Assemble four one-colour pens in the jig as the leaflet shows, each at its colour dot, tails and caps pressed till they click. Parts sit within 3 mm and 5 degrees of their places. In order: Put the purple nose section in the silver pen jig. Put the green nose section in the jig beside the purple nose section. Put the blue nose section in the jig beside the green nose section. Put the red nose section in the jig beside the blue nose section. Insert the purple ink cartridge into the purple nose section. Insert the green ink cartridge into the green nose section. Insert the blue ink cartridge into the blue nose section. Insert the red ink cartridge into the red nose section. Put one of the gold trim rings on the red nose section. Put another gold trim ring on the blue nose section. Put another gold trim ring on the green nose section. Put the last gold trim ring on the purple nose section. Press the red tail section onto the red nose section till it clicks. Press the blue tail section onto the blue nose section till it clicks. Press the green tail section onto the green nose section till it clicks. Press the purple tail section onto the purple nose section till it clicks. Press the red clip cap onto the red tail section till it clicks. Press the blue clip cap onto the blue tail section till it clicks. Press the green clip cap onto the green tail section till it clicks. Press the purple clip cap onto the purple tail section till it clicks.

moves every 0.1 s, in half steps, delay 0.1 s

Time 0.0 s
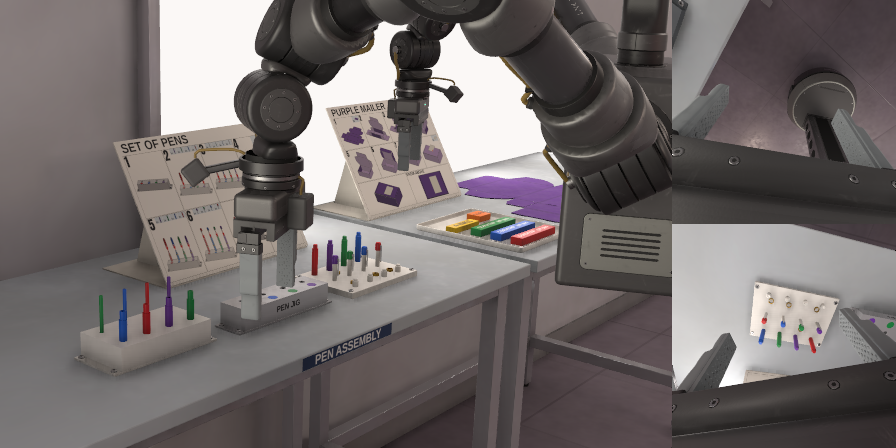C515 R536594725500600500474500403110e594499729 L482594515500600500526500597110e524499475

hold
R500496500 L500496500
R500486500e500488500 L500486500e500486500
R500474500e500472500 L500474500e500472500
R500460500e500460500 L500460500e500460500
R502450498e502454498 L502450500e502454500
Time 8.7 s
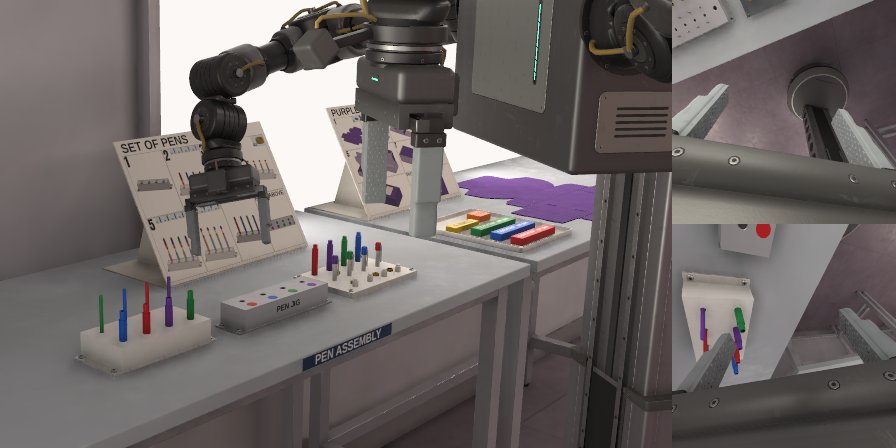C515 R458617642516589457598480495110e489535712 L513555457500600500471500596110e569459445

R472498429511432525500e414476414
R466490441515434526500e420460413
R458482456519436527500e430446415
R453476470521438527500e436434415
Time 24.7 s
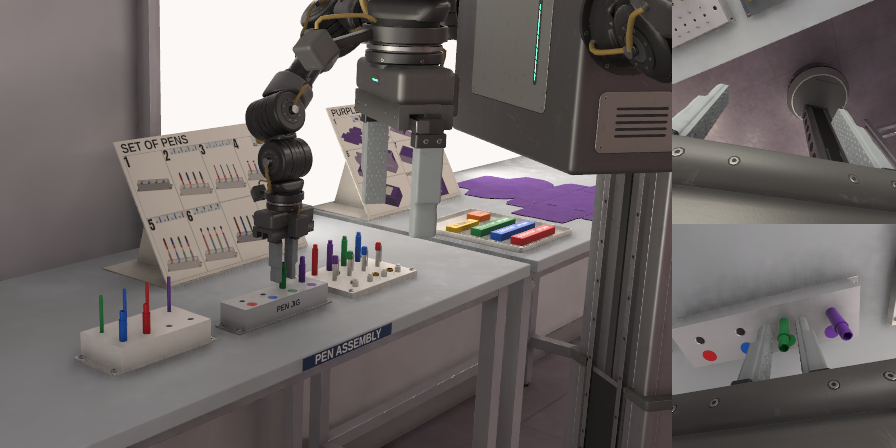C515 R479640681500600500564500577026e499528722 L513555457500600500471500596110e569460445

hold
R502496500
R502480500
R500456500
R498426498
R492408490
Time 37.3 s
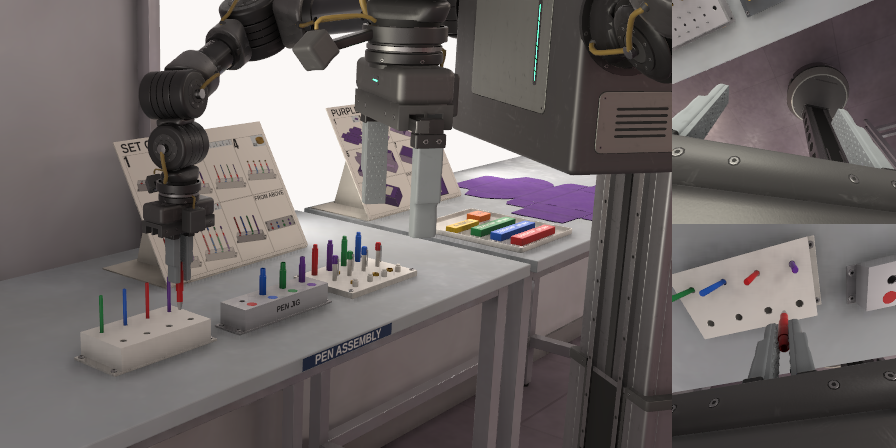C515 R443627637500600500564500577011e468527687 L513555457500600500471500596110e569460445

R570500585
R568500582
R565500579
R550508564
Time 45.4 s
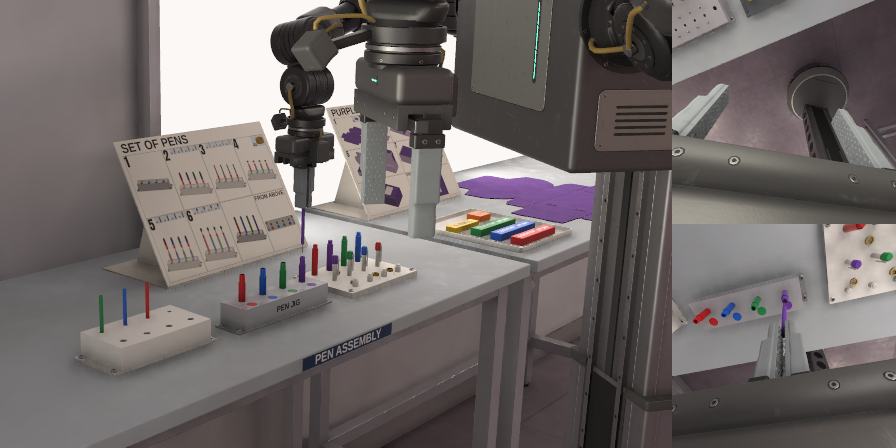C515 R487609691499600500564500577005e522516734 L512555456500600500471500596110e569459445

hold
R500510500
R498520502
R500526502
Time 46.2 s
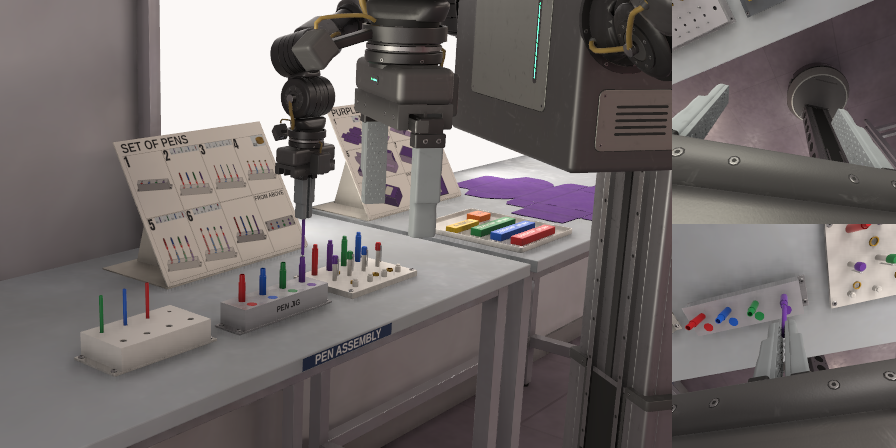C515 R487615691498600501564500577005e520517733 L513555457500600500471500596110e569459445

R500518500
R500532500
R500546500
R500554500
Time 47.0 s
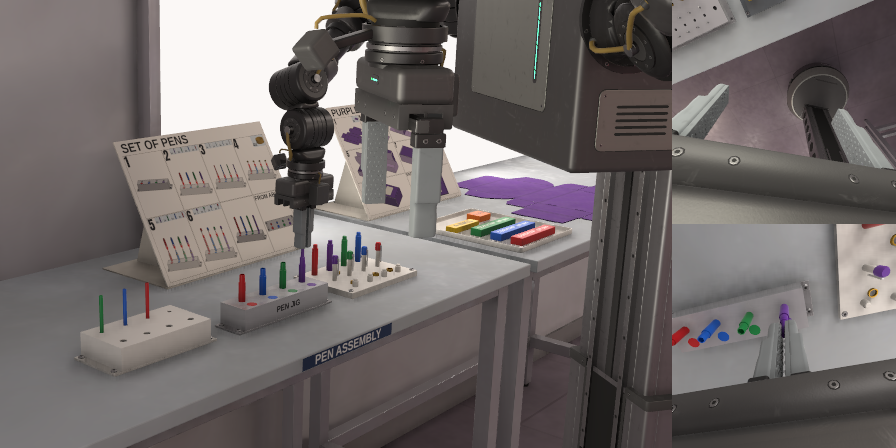C515 R487628691499600501564500577005e514520731 L513555457500600500471500596110e569459444

R500512500
hold
R500504500
hold
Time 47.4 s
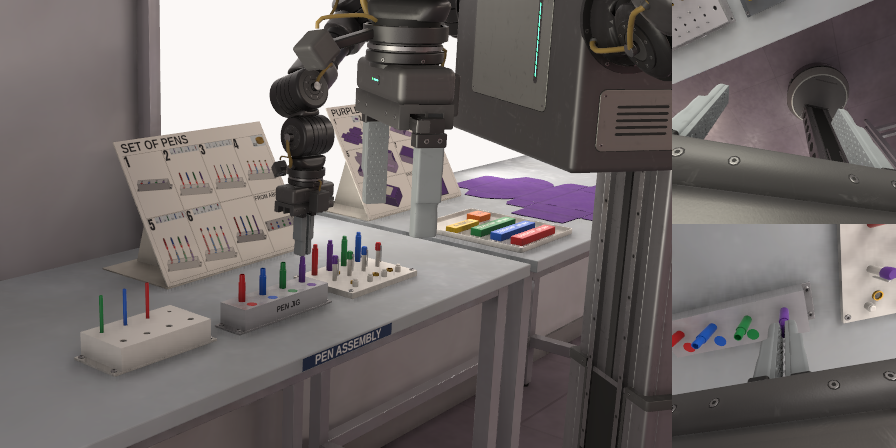C515 R487631691498600501564500577005e513521730 L513555457500600500471500596110e569459444

hold
hold
R500500500498500500515
hold
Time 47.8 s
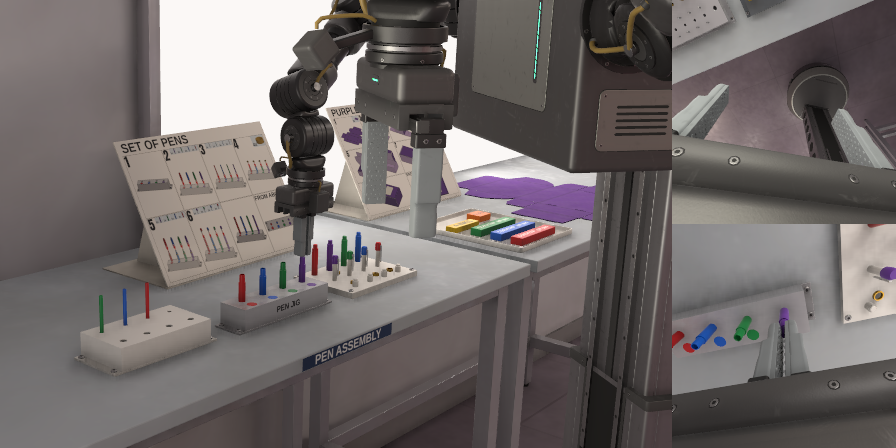C515 R487631691498600501564500577005e513521730 L513555457500600500471500596110e569459444

R500500500
hold
hold
hold
R500488500
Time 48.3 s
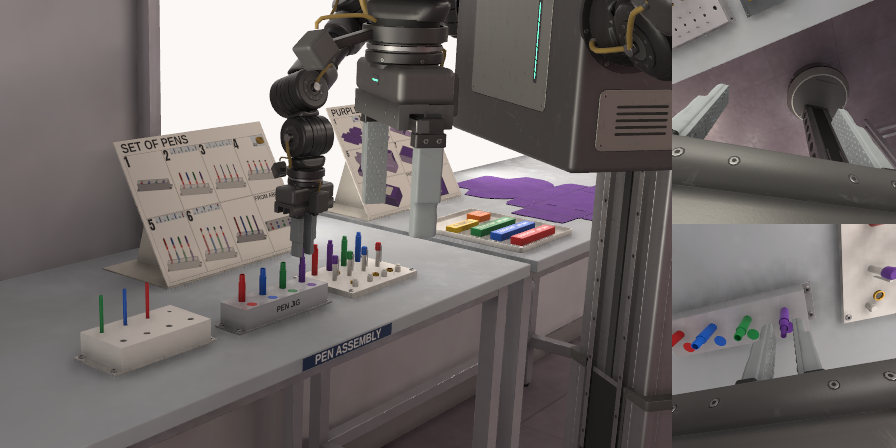C515 R487631691498600500564501577020e513521730 L513555457500600500471500596110e569459445

R500470500
R490456490
R469450471
R448462448e438496472
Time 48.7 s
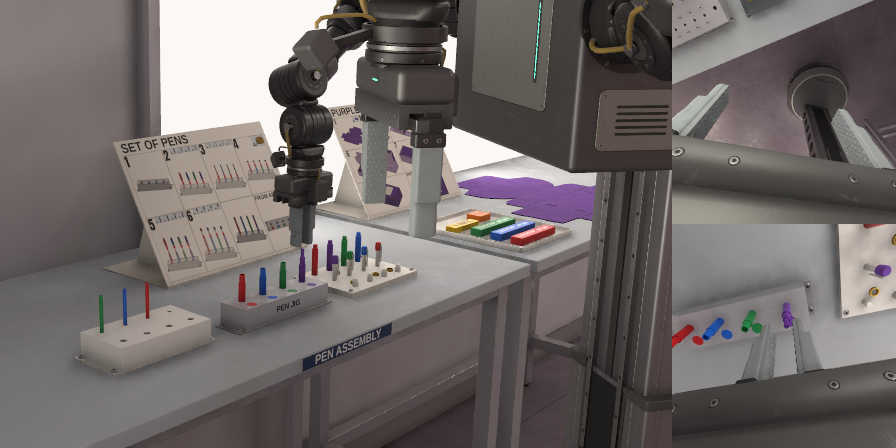C515 R486625690498600500564501577020e515520731 L513555457500600500471500596110e569459445

R427480431e408500452
R414494422
R413500418500500498500
R415500418
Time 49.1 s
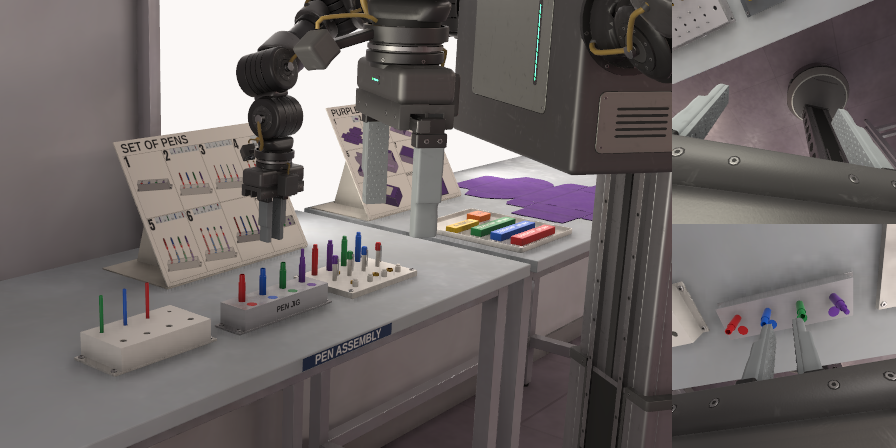C515 R469621674499600500564501577020e495520720 L512555456500600500471500596110e569459445

R415500418
R419500419500500500500
R417500419e424502414
R415498418e431500412
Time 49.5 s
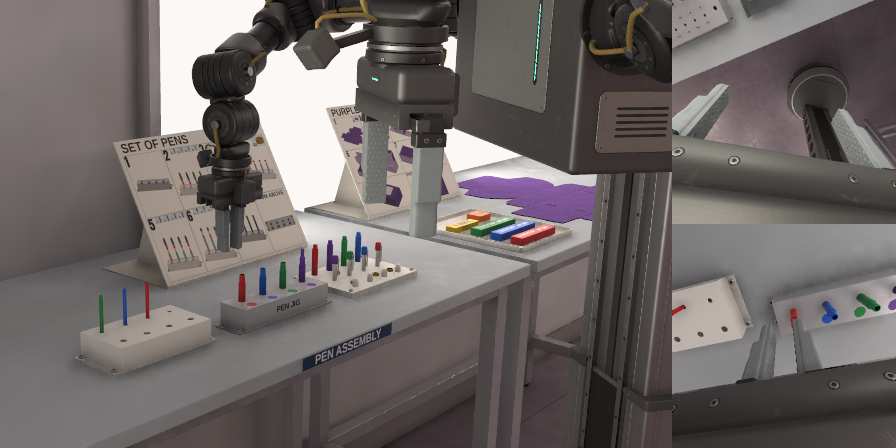C515 R452622658499600500564500577020e478521703 L513555457500600500471500596110e569459445

R413498420e436496408
R415500420
R417500421500500500500
R415498418
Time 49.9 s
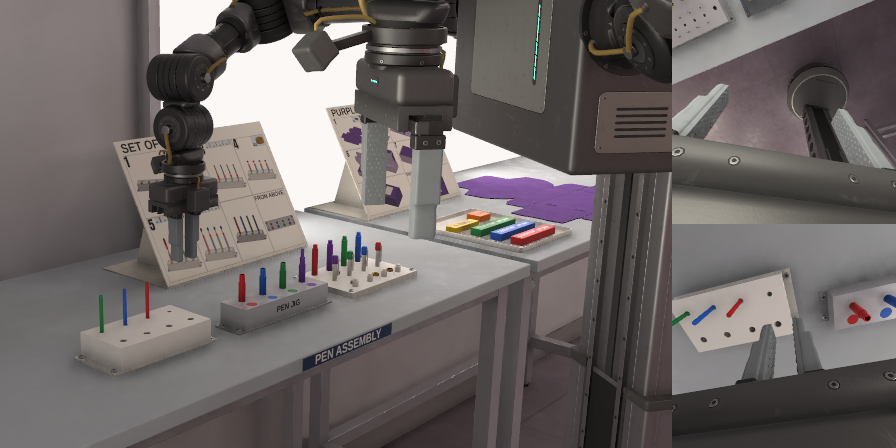C515 R437622644500600500564500577020e468521689 L513555456500600500471500596110e569460445

R417500421
R415500418
R415500418
R429512432
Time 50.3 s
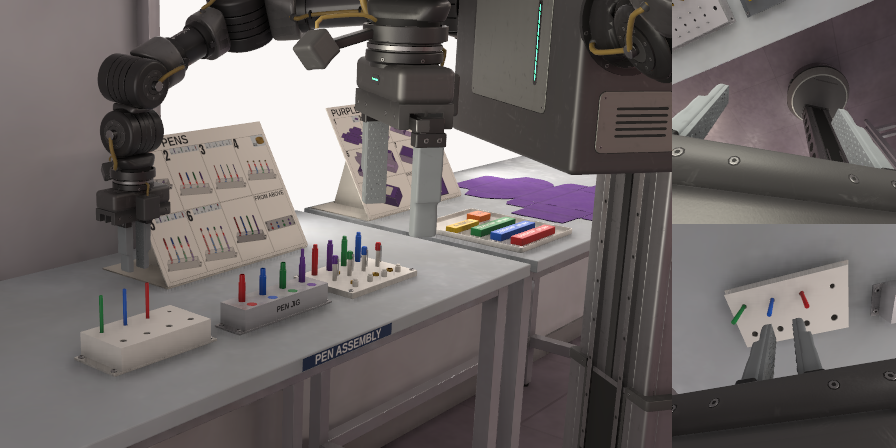C515 R418622625500600500564500577020e459524661 L513555457500600500471500596110e569459445

R451536453
R472552476500500500500
R489552494
R498538502
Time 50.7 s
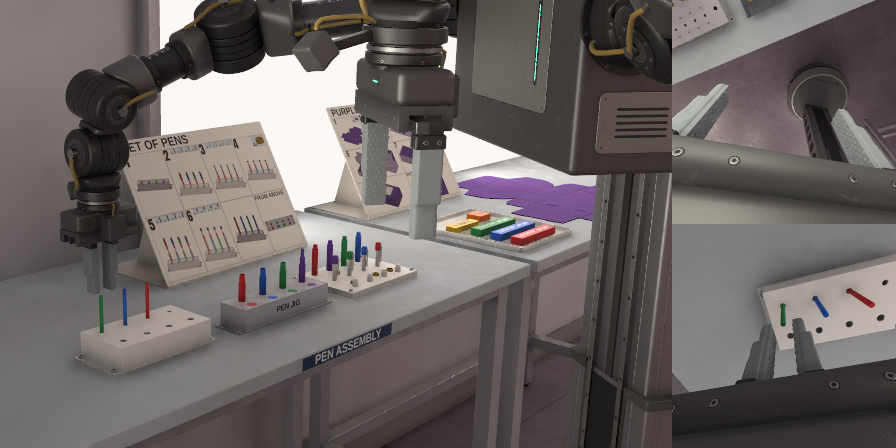C515 R411628618501600500564499577020e458529647 L513555456500600500471500596110e569459445

hold
R500504502
hold
R500500500
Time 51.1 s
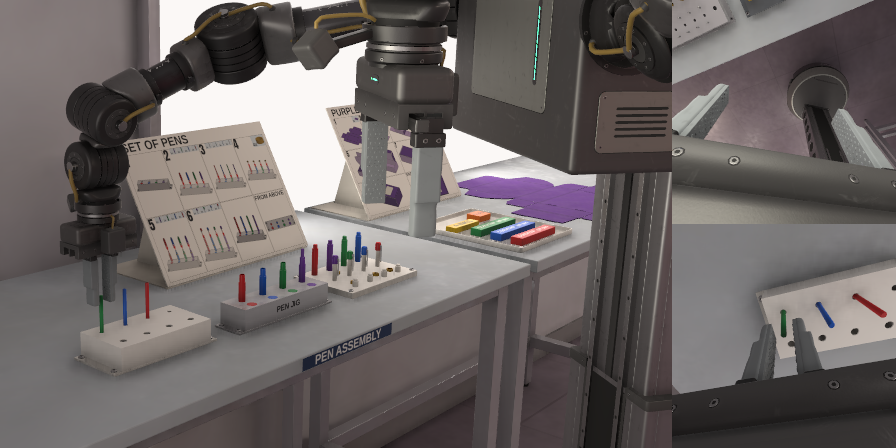C515 R411632619500600500564500577020e459533644 L513555457500600500471500596110e569459445

R500500500500500500480
hold
hold
hold
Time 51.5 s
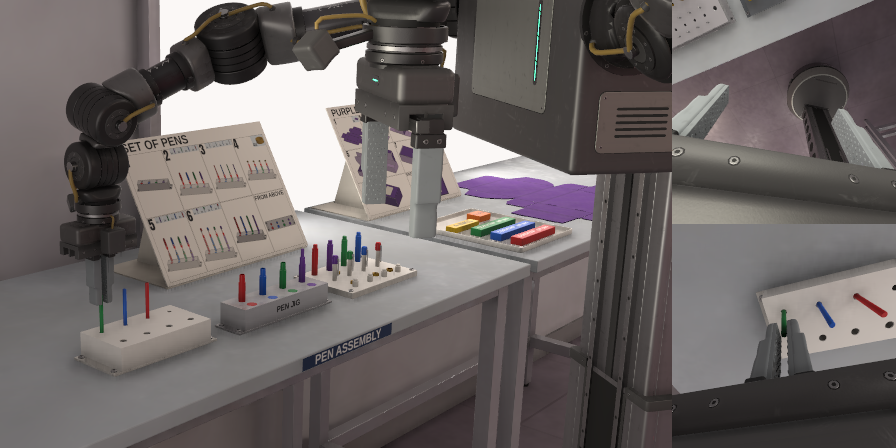C515 R411632619500600500564500577006e459533644 L513555456500600500471500596110e569460445

R500496500
R500480500
R500460500
R500442500
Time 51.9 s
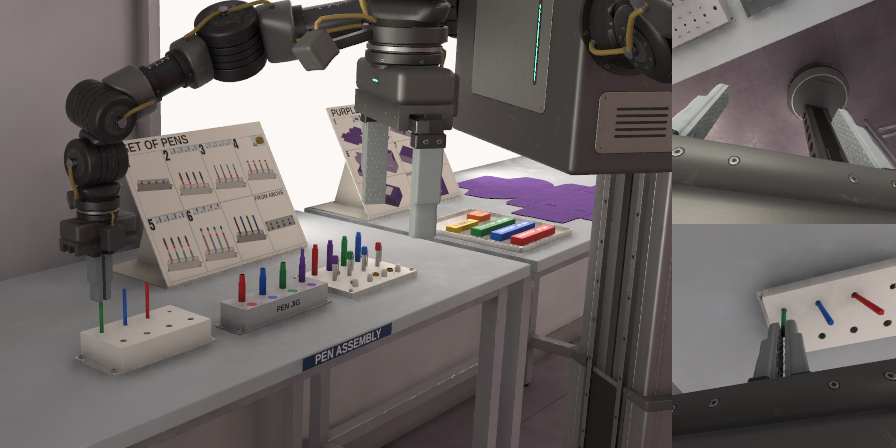C515 R411630619500600500564500577005e458532645 L513555456500600500471500596110e569460445

R502432500
R503414503e498436530
R510404508500500500500e497428540
R534418532
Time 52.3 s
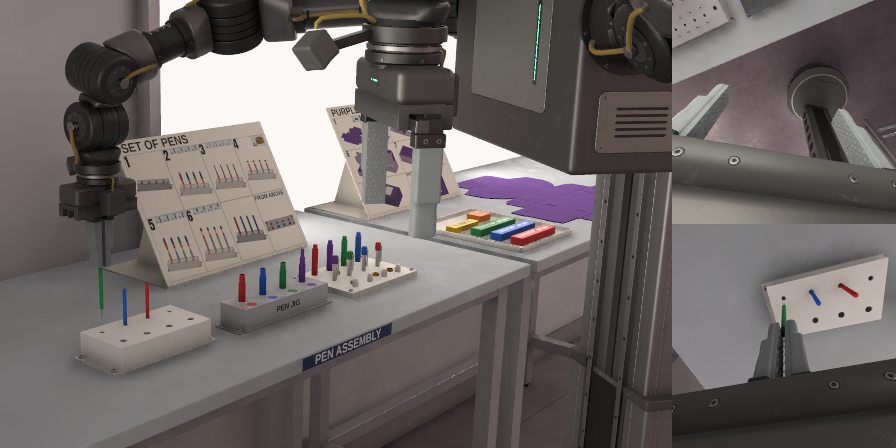C515 R412612619500600500564500577005e457519653 L513555456500600500471500596110e569460445

R562444556
R580472576
R585488582
R589496582
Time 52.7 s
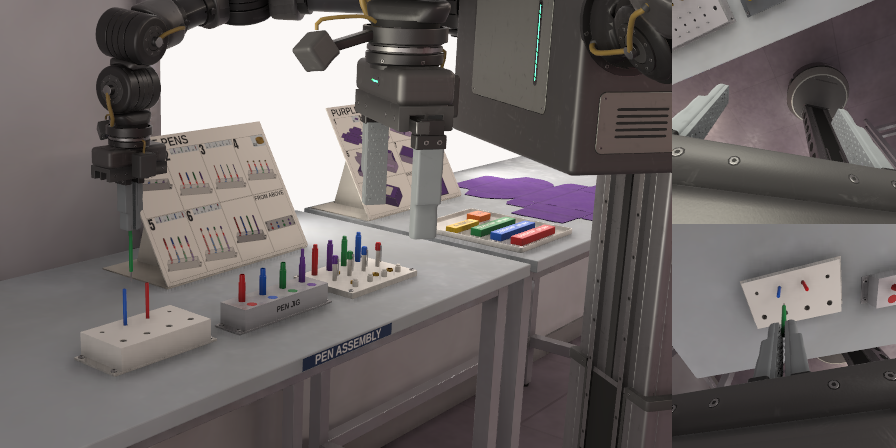C515 R426604632499600500564500577005e462513675 L513555457500600500471500596110e569460445

R589496581
R589496581e553492604
R589496581e557490596
R591496581
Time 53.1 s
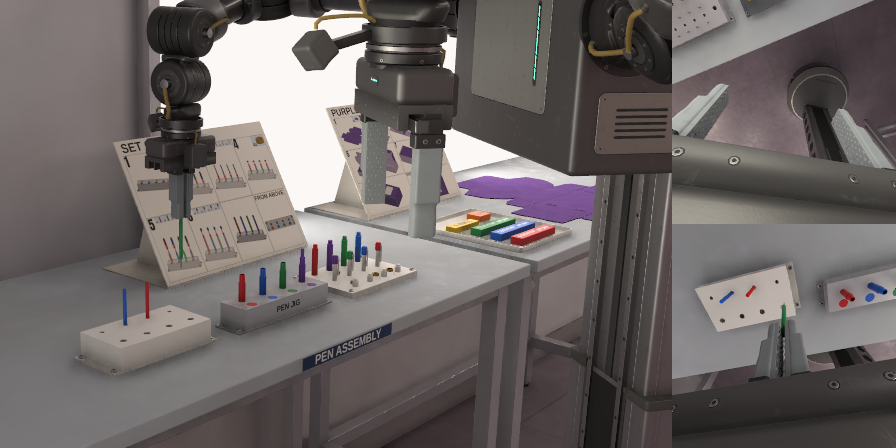C515 R443603648499600500564500577005e472512696 L513555456500600500471500596110e569460445

R589496581500500500500
R589498582
R587494580
R587494580
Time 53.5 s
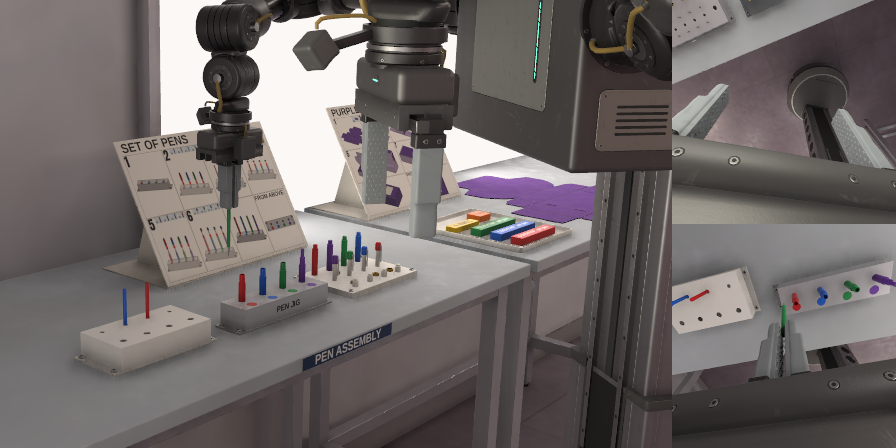C515 R461602665499600500564501577005e488512714 L513555457500600500471500596110e569459444

R586496578
R579508572
R567520561
R543534540
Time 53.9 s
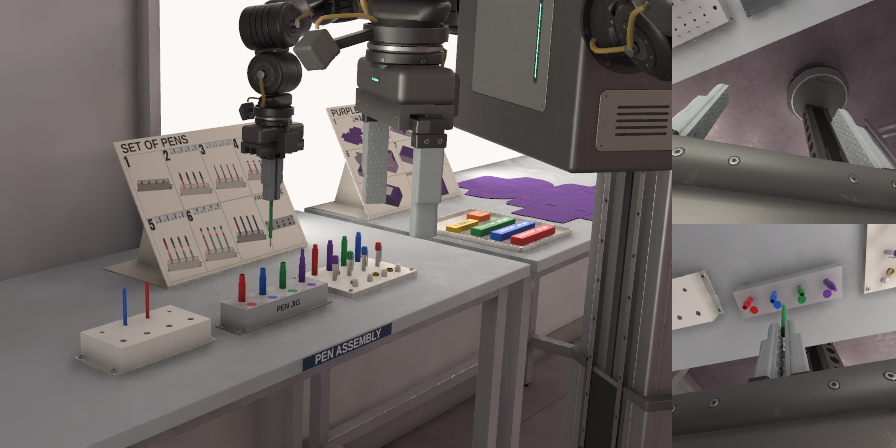C515 R475603678499600500564501577005e502514725 L513555457500600500471500596110e569459444

R517538516
R502526500502500500500
R497510497502500500500
hold
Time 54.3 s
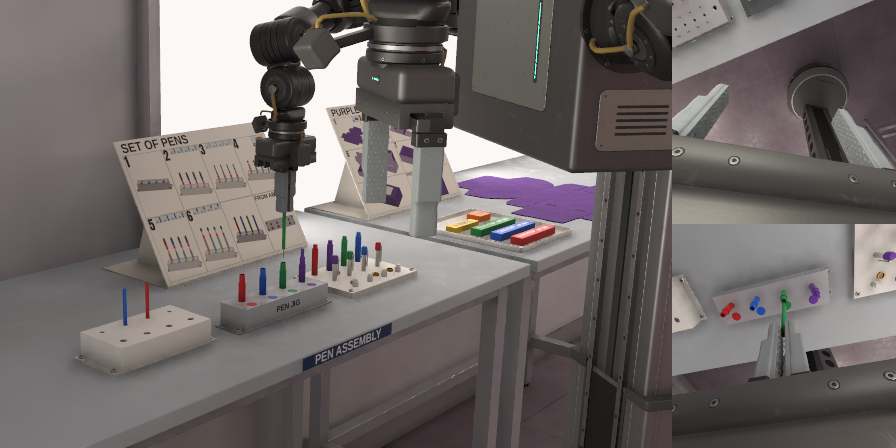C515 R479609681499600501564500577005e508516728 L513555457500600500471500596110e569459445

hold
hold
hold
R500510500
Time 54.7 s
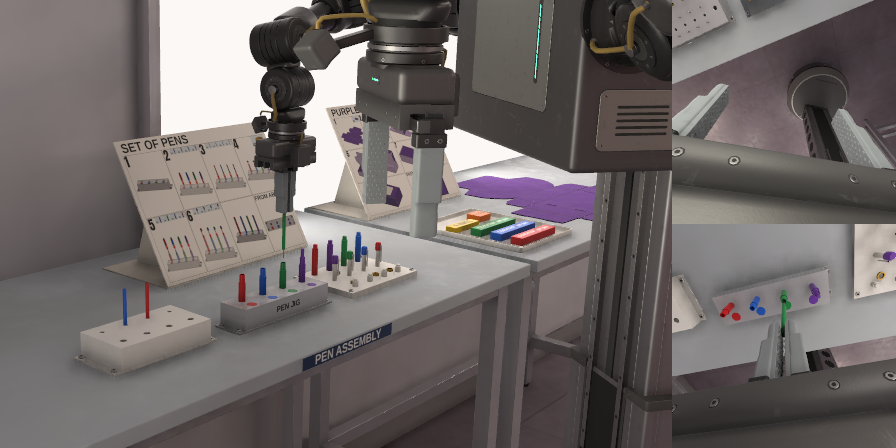C515 R479609681499600501564500577005e508516728 L513555457500600500471500596110e569459445

R500520500
R500526500
R500524500
R500520498
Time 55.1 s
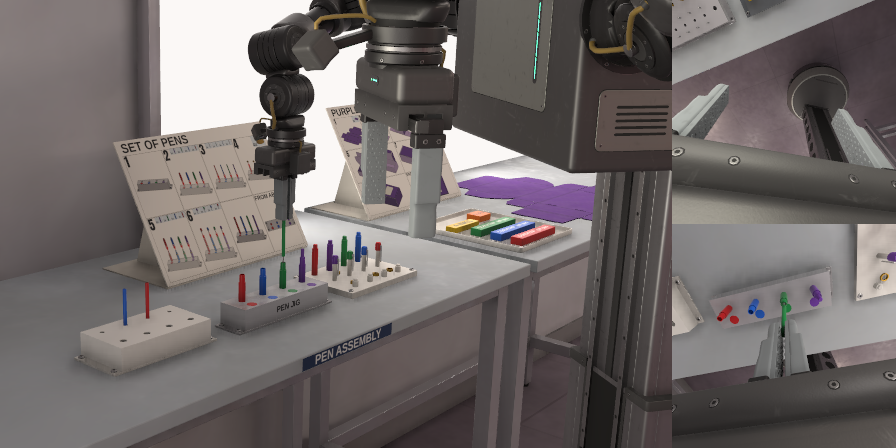C515 R479613681499600501564500577005e507517728 L513555456500600500471500596110e569459445

R500514500
R500512500
R500516500
R500532500
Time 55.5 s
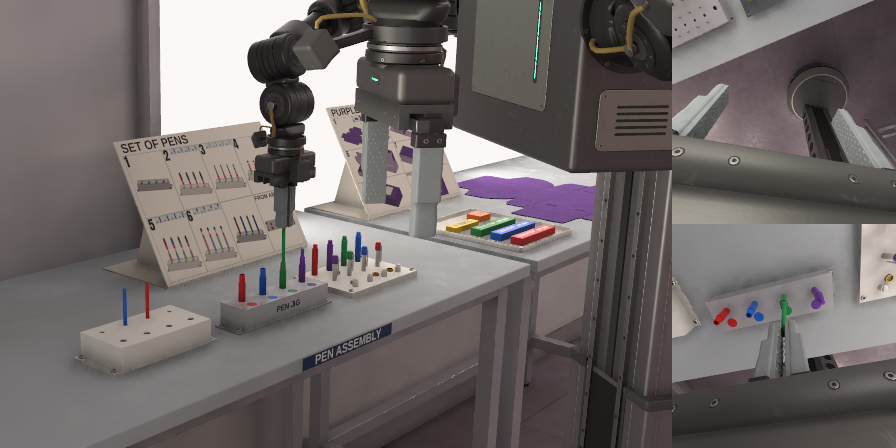C515 R479617681499600501564500577005e506518727 L513555457500600500471500596110e569459445

R500548500
R502554500
R500550500e478508487
R500540500e486510491
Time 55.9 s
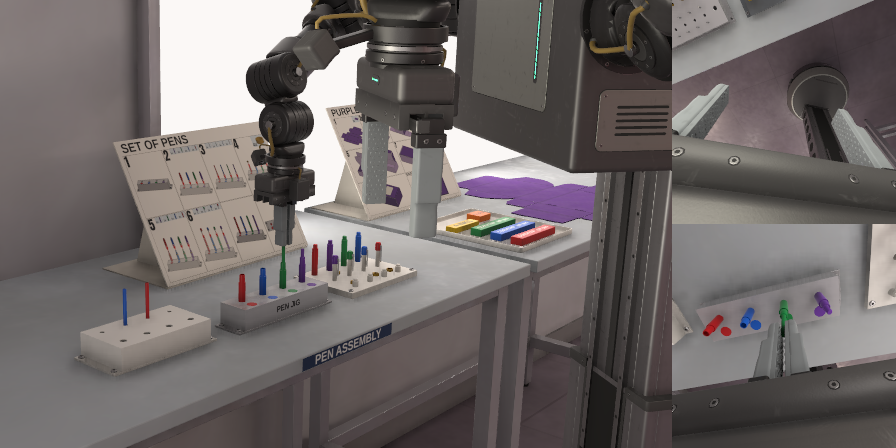C515 R479627681499600501564500577005e502521725 L513555457500600500471500596110e569459445

R500528500e488508491
R502518500
R500510500
R500506500
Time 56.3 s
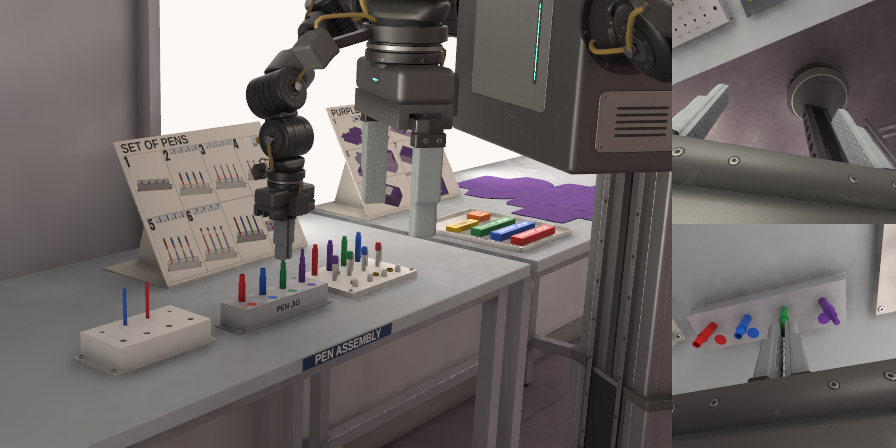C515 R479631681499600501564500577005e500522723 L513555456500600500471500596110e569459445

R500504500
hold
hold
hold
R502500500500500500515
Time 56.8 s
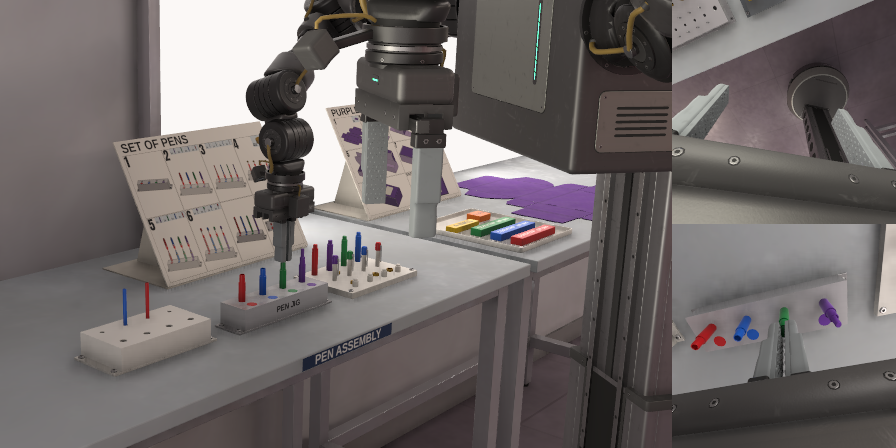C515 R479631681499600501564500577005e500522723 L513555457500600500471500596110e569459445

hold
hold
hold
hold
hold
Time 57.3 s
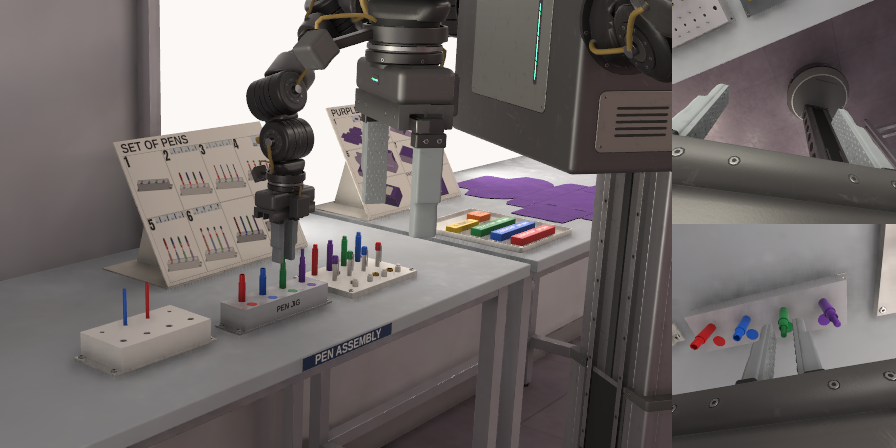C515 R479631681499600501564500577020e500522723 L513555457500600500471500596110e569459445

R500488498
R500470500
R490452492
R471442475
R448452454
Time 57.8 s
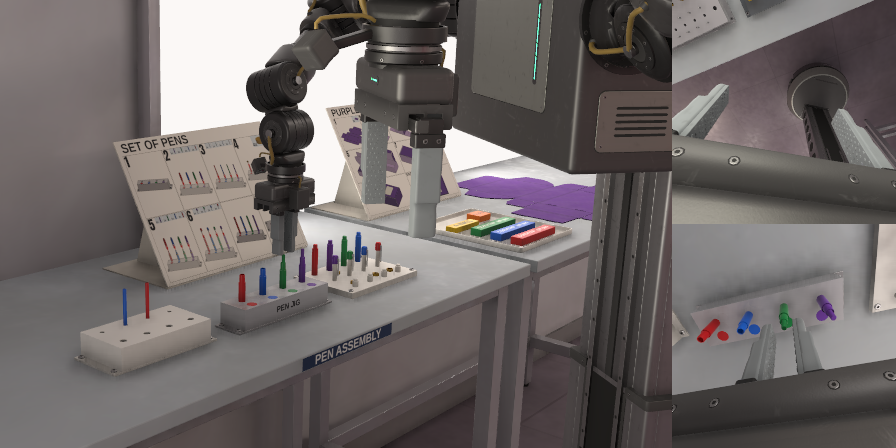C515 R478625680499600501564500577020e501520724 L513555457500600500471500596110e569459445

R426476435
R414494424e408498425
R409500419e409494419
R410500421
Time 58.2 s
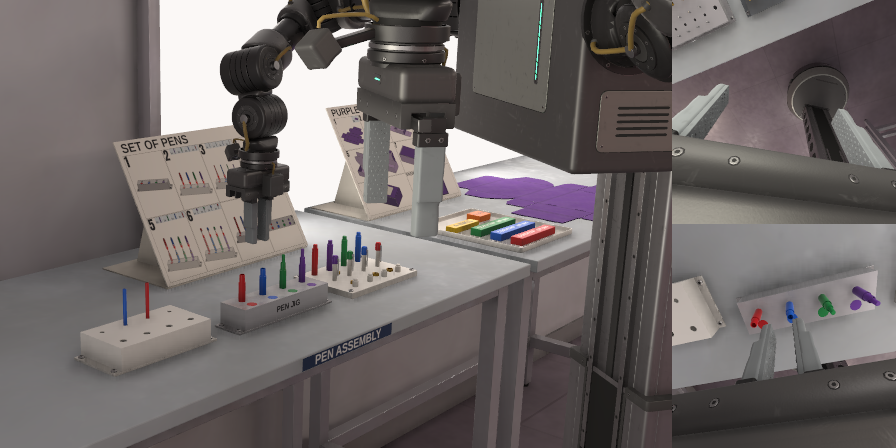C515 R465620669499600501564500577020e489519715 L513555457500600500471500596110e569459445

R414500422
R414498422
R412500422498500500500
R412500422
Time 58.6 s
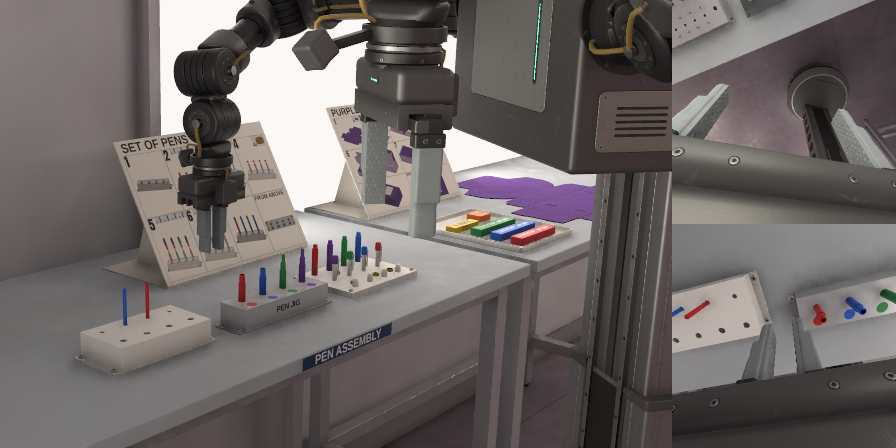C515 R447620653500600501564500577020e474519698 L513555457500600500471500596110e569459445

R410500421
R410498421e451500393
R412500422
R426514433
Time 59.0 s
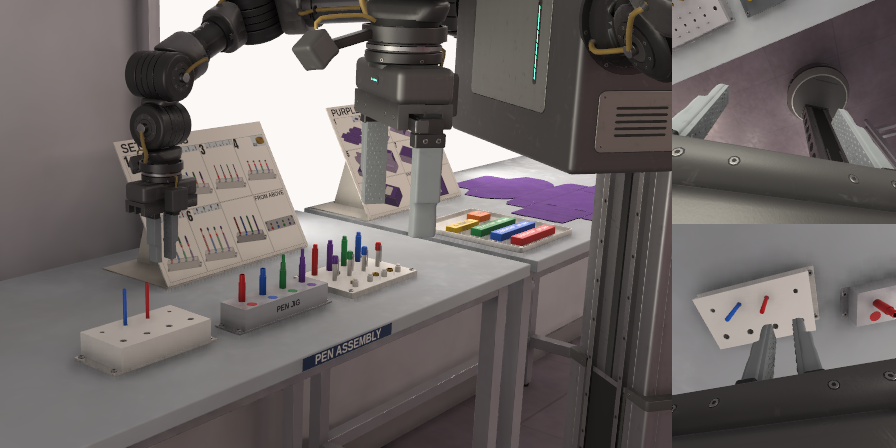C515 R427620636501600500564500577020e461521672 L513555457500600500471500596110e569459445

R454544457
R478560481
R492558498
R499540504
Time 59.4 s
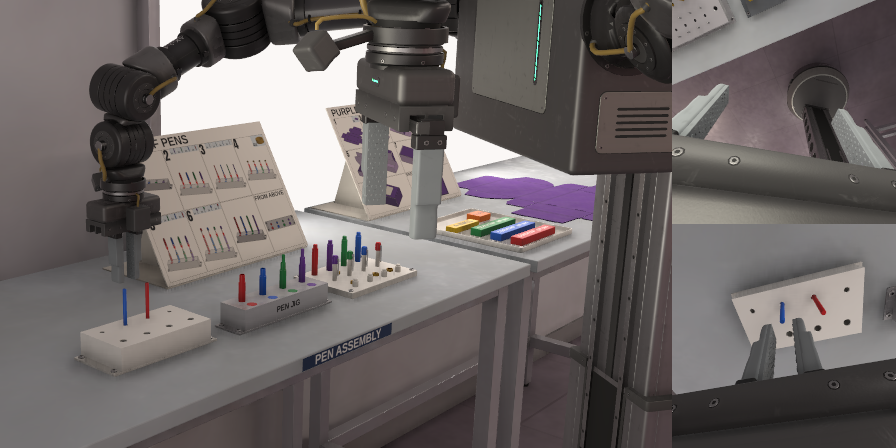C515 R419627627500600500564500577020e459526661 L513555456500600500471500596110e569459445

hold
hold
hold
R500500498
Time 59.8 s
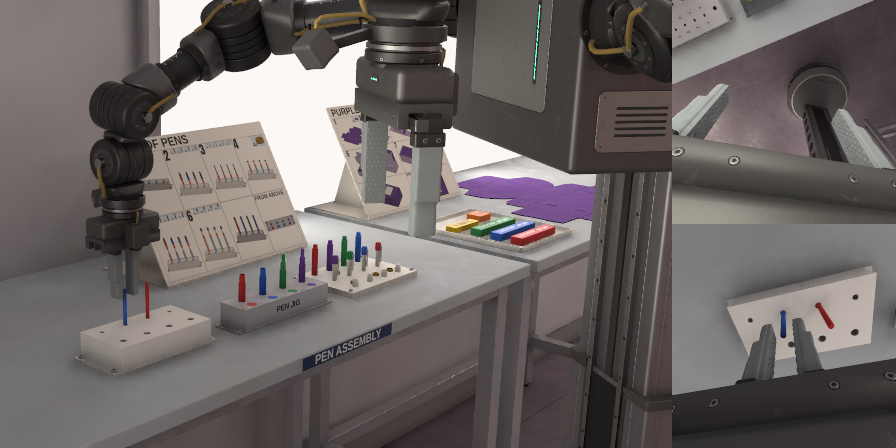C515 R418632628500600500564500577020e459530660 L513555457500600500471500596110e569459445

R500500500500500500480
hold
R500500502
hold
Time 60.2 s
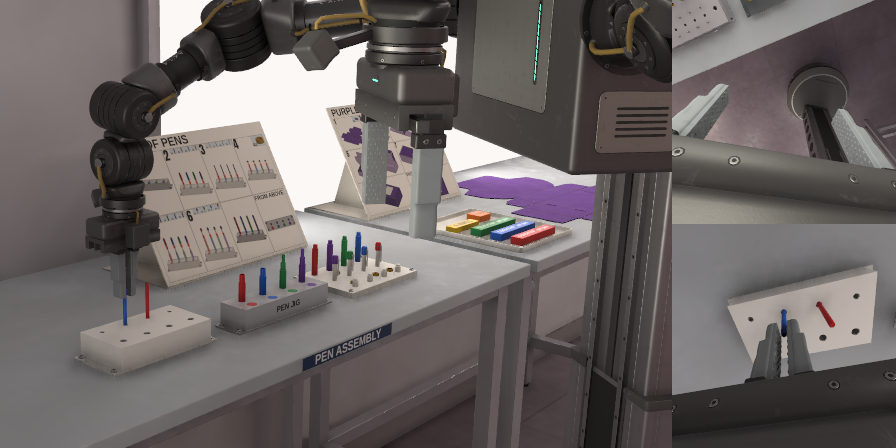C515 R418632627500600500564500577006e459530660 L513555456500600500471500596110e569459445

R500498500
R500480500
R500460500
R500442502
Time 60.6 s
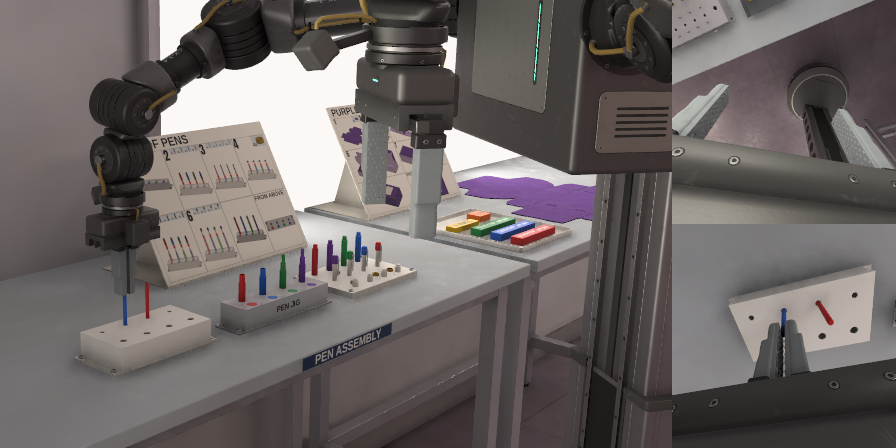C515 R418630627500600500564500577005e459529660 L513555456500600500471500596110e569459445

R502434502
R503414503
R509404506
R533418528e512442558
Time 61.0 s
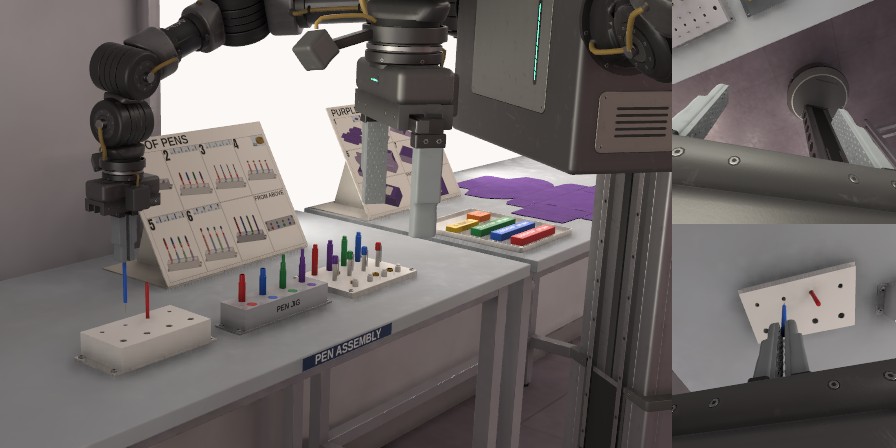C515 R419612628499600500564501577005e459517666 L513555456500600500471500596110e569459445

R560442552e526456587
R583468571e539472606
R592484577e545488604
R594492577e550494599
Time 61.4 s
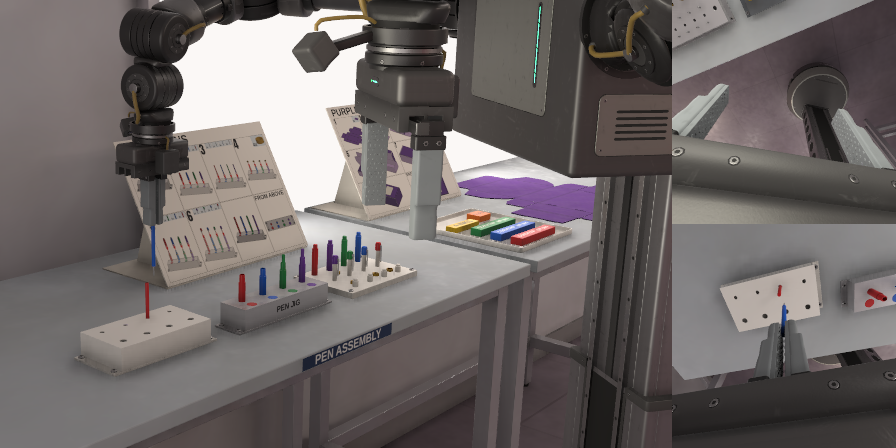C515 R431604638499600500564501577005e464511680 L513555456500600500471500596110e569460445

R592496577e555494596
R592496577e562496593
R590494575e567504588
R592494575e572508583
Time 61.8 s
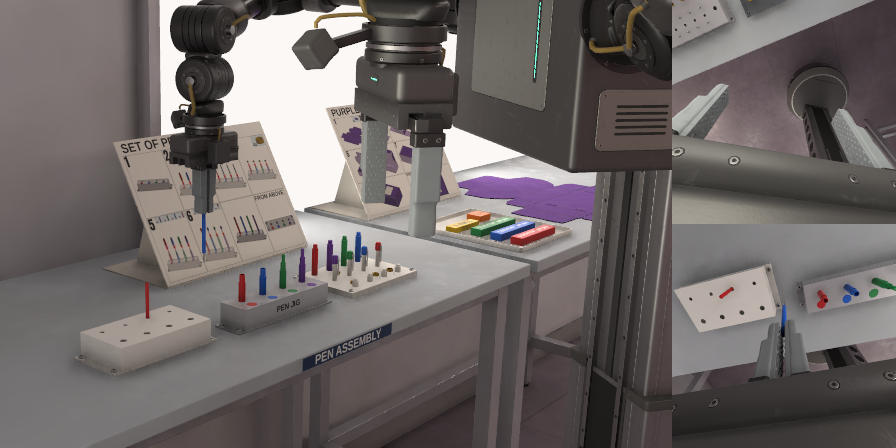C515 R452603655499600500564500577005e479510704 L513555456500600500471500596110e569460445

R590494575500500500500
R585506571
R571518558
R544530534
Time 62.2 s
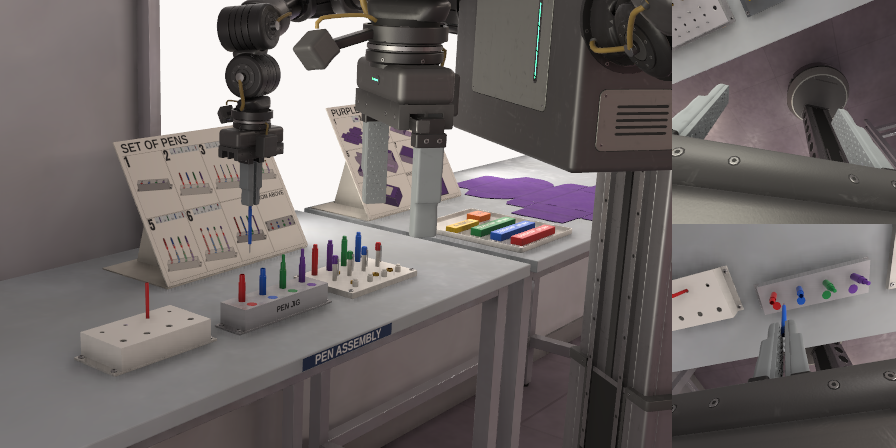C515 R467603668499600500564501577005e490512717 L513555457500600500471500596110e569459444

R515538514
R500528500
R498512498502500500500
R500500500
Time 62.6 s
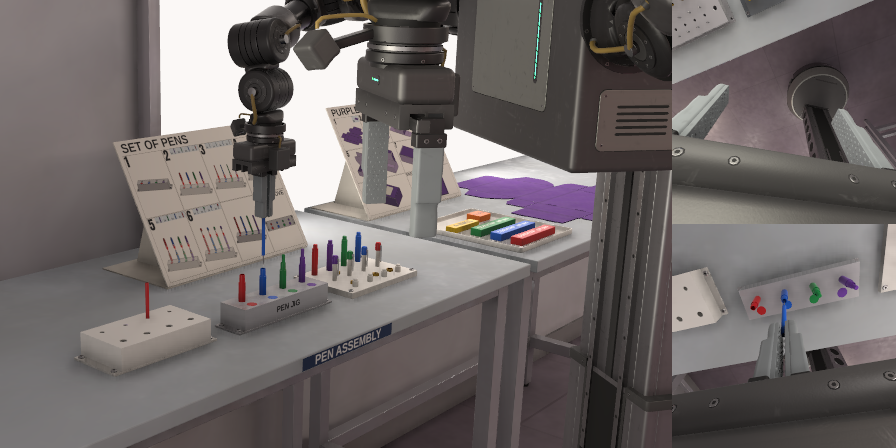C515 R470609671499600500564500577005e495515720 L512555456500600500471500596110e569459444

hold
hold
hold
R500510500
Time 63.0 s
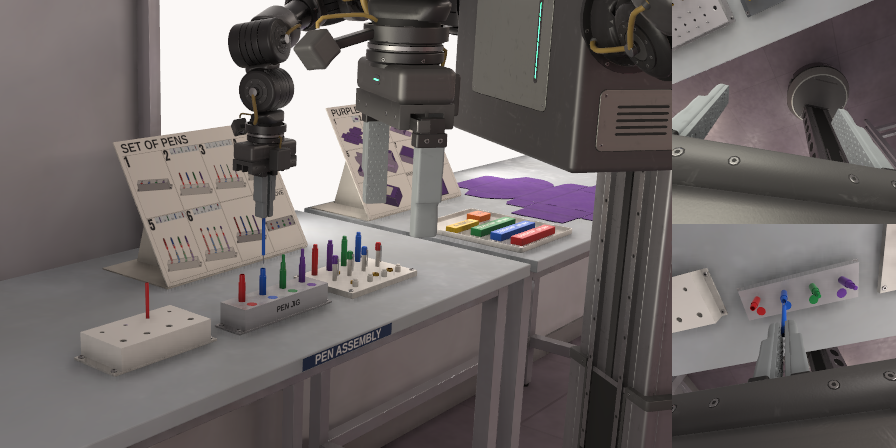C515 R470609671499600501564500577005e495515720 L513555457500600500471500596110e569459444

R500520498
R500526500500500502500
R500524500
R502520500
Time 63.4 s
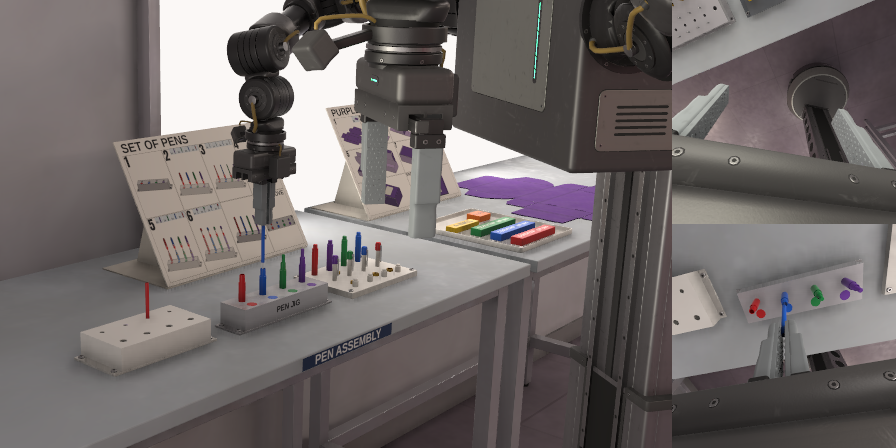C515 R470613671499600501564500577005e494516719 L513555456500600500471500596110e569459445

R500514500
R500512500
R500518500
R500532498
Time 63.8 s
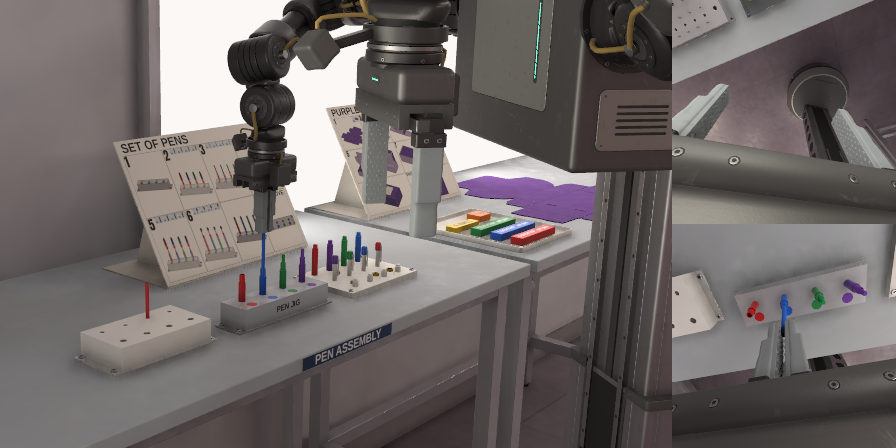C515 R470616671498600501564501577005e494518719 L513555457500600500471500596110e569459445

R500546500
R500554500e483516484
R500552500e483514484
R500540500e490516490
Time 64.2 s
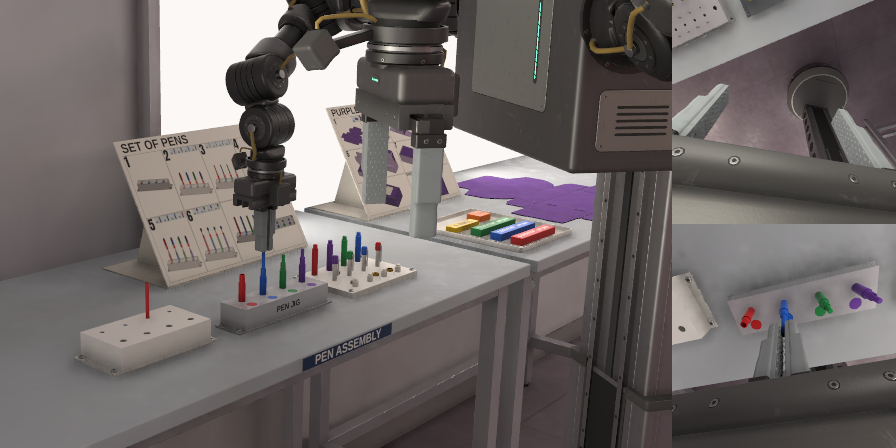C515 R470625671499600501564500577005e492521717 L513555457500600500471500596110e569459445

R502528500
R502518500
R500510500
R500506500
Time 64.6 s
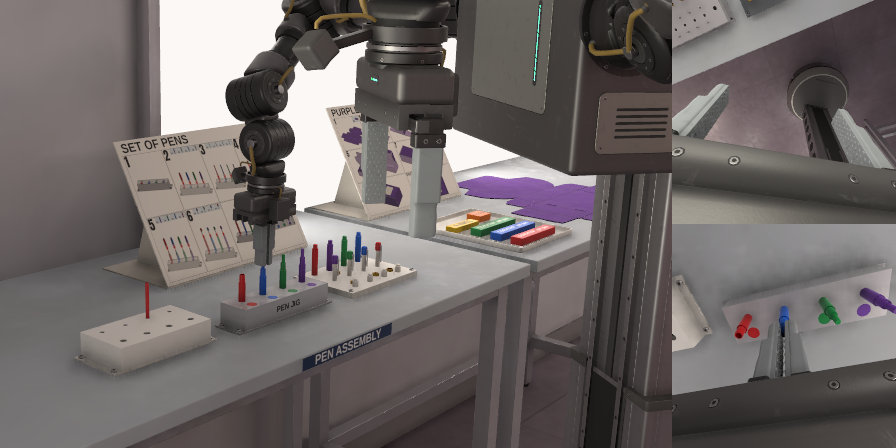C515 R470631671498600501564501577005e490523716 L513555457500600500471500596110e569460445

R500504500
hold
hold
R500500500500500500515
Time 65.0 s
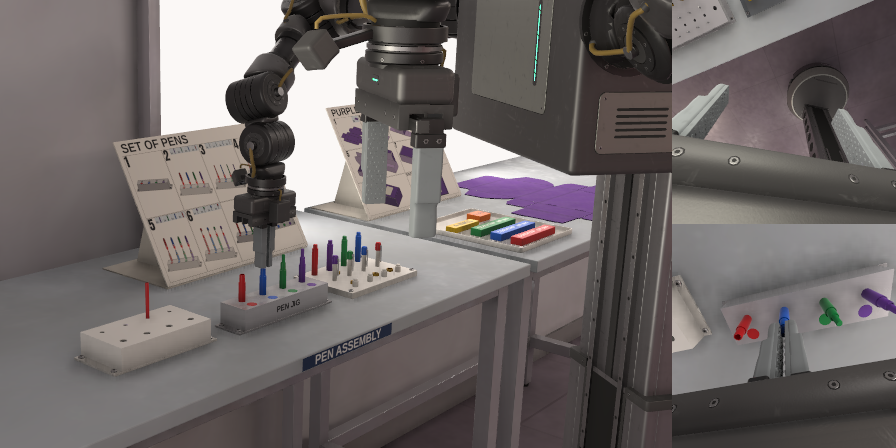C515 R470631671498600501564501577005e490524715 L513555456500600500471500596110e569460445

hold
hold
hold
hold
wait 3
